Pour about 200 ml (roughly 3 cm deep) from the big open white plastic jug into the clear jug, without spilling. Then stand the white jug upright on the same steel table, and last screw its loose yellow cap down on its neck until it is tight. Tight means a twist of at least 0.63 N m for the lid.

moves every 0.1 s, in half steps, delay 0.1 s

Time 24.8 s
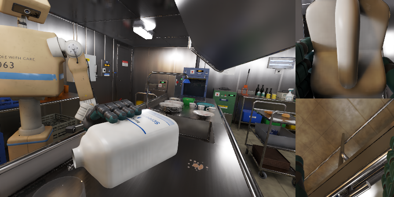C511 R336551281500600500592500539156t500404681i543593684m514593684r486593684l457593684e295512349 L485543348571499430508599507111t500575679i543438684m514438684r486438684l457438684e408557472

L492472500500500489500
L493476501
hold
L496484501
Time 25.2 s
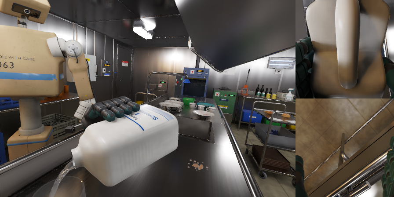C511 R336551281500600500592500539156t500404681i543593684m514593684r486593684l457593684e295512349 L484541348571498430512599509111t500575679i543438684m514438684r486438684l457438684e408557472

hold
hold
hold
hold
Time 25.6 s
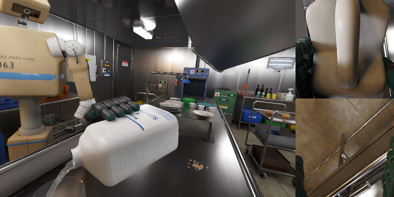C511 R336551281500600500592500539156t500404681i543593684m514593684r486593684l457593684e295512349 L484541348571498430512599509111t500575679i543438684m514438684r486438684l457438684e408557472

hold
hold
hold
hold
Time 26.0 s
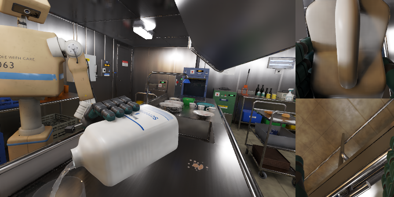C511 R336551281500600500592500539156t500404681i543593684m514593684r486593684l457593684e295512349 L484541348571498430512599509111t500575679i543438684m514438684r486438684l457438684e408557472

hold
hold
hold
hold
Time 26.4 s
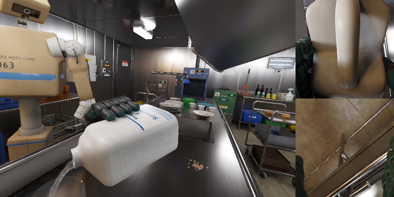C511 R336551281500600500592500539156t500404681i543593684m514593684r486593684l457593684e295512349 L484541348571498430512599509111t500575679i543438684m514438684r486438684l457438684e408557472

hold
hold
hold
hold
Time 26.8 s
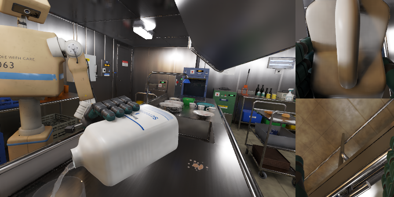C511 R336551281500600500592500539156t500404681i543593684m514593684r486593684l457593684e295512349 L484541348571498430512599509111t500575679i543438684m514438684r486438684l457438684e408557472

hold
hold
hold
hold
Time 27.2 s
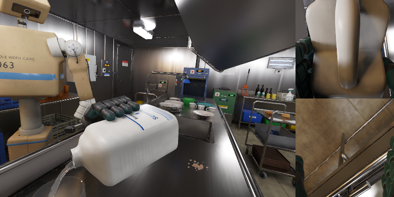C511 R336551281500600500592500539156t500404681i543593684m514593684r486593684l457593684e295512349 L484541348571498430512599509111t500575679i543438684m514438684r486438684l457438684e408557472

hold
hold
L496486501497500500500
L497492503493502504500
